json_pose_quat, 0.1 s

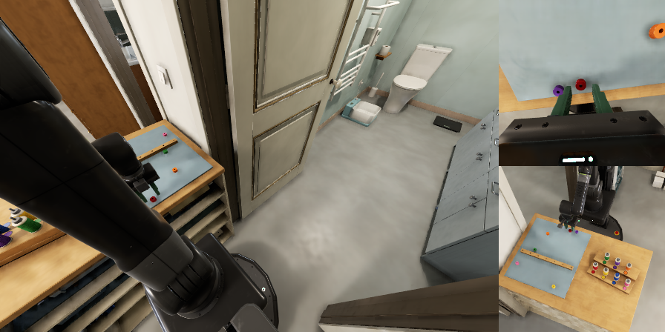R 376 -40 44, 0 0 -100, -5 -100 0, 35. Base. Head -45 48. Camera -114 -56 576, 47 -47 -74, -71 -71 0
{"arm": {"position": [0.376, -0.040, 0.044], "rotation": [0.001, -1.000, 0.024, 0.000], "gripper": 0.035}, "base": [0.000, 0.000, 0.000], "head": [-0.787, 0.839]}

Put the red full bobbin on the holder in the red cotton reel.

{"arm": {"position": [0.377, -0.040, 0.039], "rotation": [0.000, -1.000, 0.024, -0.001]}}
